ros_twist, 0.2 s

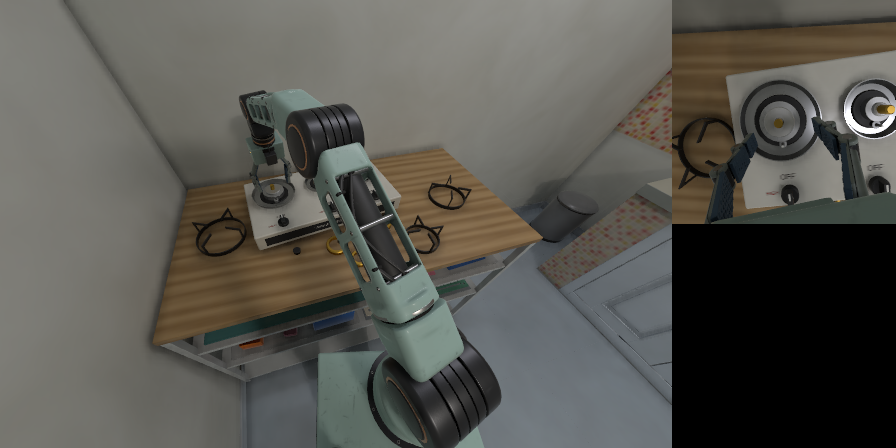R 649 335 1005, 17 8 -98, 46 -89 1, 94. Camera -2 133 1513, 66 -2 -75, -3 -100 0

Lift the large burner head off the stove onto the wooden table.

twist: {linear: {x: 0.044, y: 0.055, z: -0.035}, angular: {x: 0.00, y: 0.00, z: 0.06}}
gripper: {position: 0.094}
